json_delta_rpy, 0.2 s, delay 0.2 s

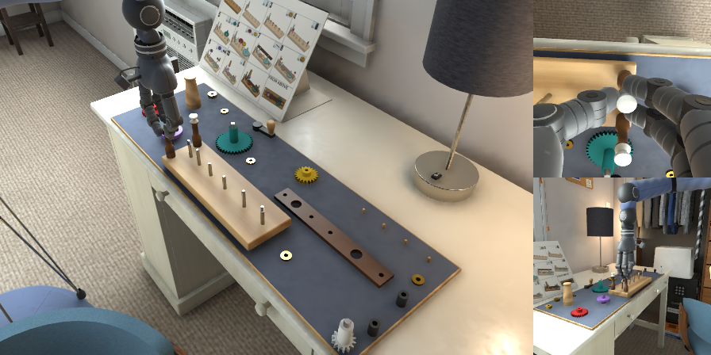R 571 -108 124, 0 0 -100, -19 98 0, 2, tips 0 -13 177, 15 10 177, -15 13 178. Base. Camera 402 -949 701, 33 67 -66, 89 -45 -1

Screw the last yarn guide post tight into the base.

{"arm": {"position": {"x": -1.3, "y": 0.6, "z": 0.1}, "rotation": {"roll": -0.1, "pitch": -0.3, "yaw": -18.0}, "grip": 0.00}}
